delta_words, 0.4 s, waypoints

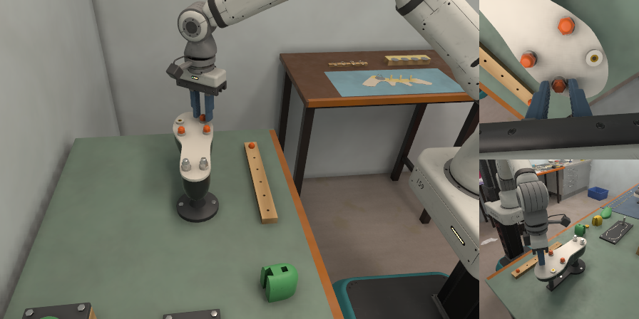R -80 467 786, 1 100 0, -88 1 47, 25. Camera 1404, 1 61 79, 100 -2 0

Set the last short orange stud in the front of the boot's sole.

R right 13 up 25 away 5 ccw 16 open 5
